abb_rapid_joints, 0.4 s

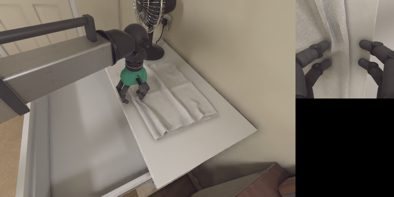R joints 68 168 170 0 -90 -158, 358 -758 182, 0 0 -100, 0 100 0, 48, tips 18 -32 147, 18 32 147, -18 32 147, -18 -32 147. Torso joints 789. Camera 13 -608 602, 55 -37 -75, -43 -89 12
MoveAbsJ [67.9,168.3,169.5,-0.1,-89.9,-157.9], vmax, fine, tool0;
g_MoveTo 48.0;
Set_thumb [18.5,-32.1,146.8];
Set_index [18.4,31.9,146.8];
Set_middle [-18.4,32.1,146.9];
Set_ring [-18.4,-32.2,146.9];
Set_torso [789.3];

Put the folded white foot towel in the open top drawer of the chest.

MoveAbsJ [67.4,160.1,161.4,0.0,-90.0,-157.4], vmax, fine, tool0;
g_MoveTo 47.8;
Set_thumb [18.5,-32.4,146.9];
Set_index [18.4,31.5,146.8];
Set_middle [-18.4,31.8,146.8];
Set_ring [-18.4,-32.5,146.7];
